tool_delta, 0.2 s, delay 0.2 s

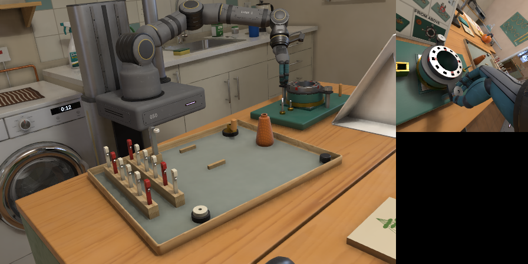R 269 306 1214, 1 100 2, -20 2 -98, 18, tips 10 23 104, 18 55 106, 3 54 106. Base. Camera 1264, -3 36 93, 100 9 0

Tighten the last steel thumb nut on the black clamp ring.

R500499500498499554502t500498500i500501500m500501499 B500500500
